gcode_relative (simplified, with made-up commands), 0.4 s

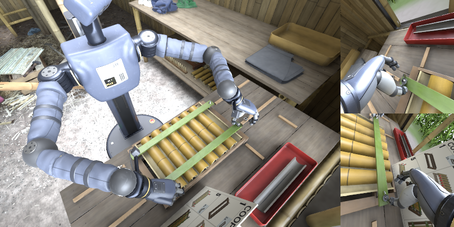R 664 -61 869, 0 0 -100, 52 86 0, 52, tips 16 17 124, 24 84 125, 7 84 125, -10 40 66, -21 39 59. L 600 394 867, 0 0 -100, -57 -82 0, 62, tips 19 -7 124, 23 -84 125, 7 -84 125, -10 -40 66, -21 -39 60. Base. Camera 840 -104 1552, -55 29 -79, 54 84 -7

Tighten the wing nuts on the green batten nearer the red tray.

T1 G91 G1 X-26.9 Y3.4 Z-0.5 A0.0 B0.0 C1.3 S60.2
T1 M100 (thumb) -1.5 -5.4 -0.3
T2 G91 G1 X0.2 Y-0.3 Z-0.2 A0.1 B-0.2 C0.0 S60.4
T2 M100 (thumb) -2.0 -2.5 0.1
